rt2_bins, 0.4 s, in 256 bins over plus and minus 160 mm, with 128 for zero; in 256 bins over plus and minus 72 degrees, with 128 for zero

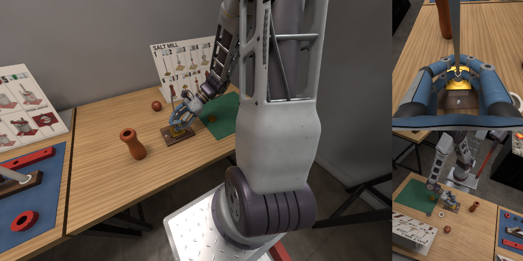R 694 44 66, 0 82 -57, 100 0 0, 0, tips 18 -7 146, 18 6 146, -18 13 147, -18 -12 147. Camera 299 153 483, 57 -31 -76, -48 -88 0

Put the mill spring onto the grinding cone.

0 128 128 128 128 128 128 198 128 113 130 128 145 130 128 143 130 128 112 130
